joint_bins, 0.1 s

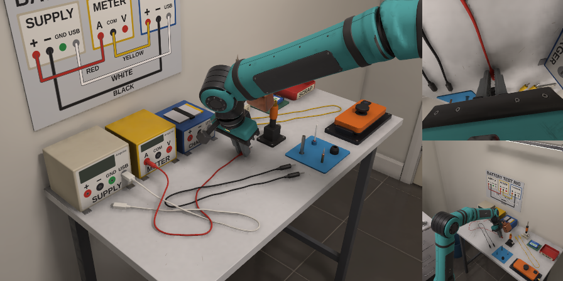R joints 6 8 112 -26 66 113, 661 -150 15, -12 -39 -91, 96 -29 0, 10. Camera 320 771 658, 36 -77 -53, -90 -43 1

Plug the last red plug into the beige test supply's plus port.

127 127 126 129 132 127 0
